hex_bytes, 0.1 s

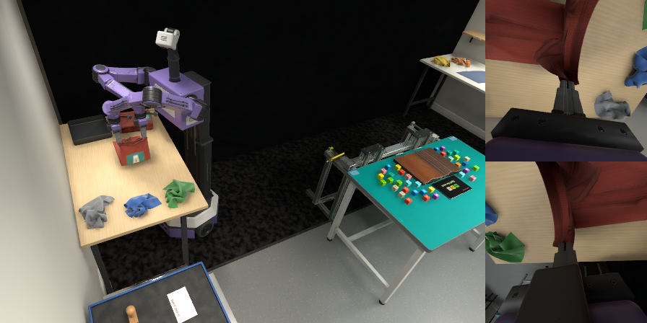R -506 1216 1603, 6 99 -12, -49 13 86, 3. L -637 1216 1535, 6 99 -11, 43 -12 -89, 2. Base. Camera 2219, 5 65 76, 100 -8 0

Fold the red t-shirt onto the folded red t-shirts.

7FA83C7CA8127F8820FC48057C17C97EB80E7E8FFF800800800
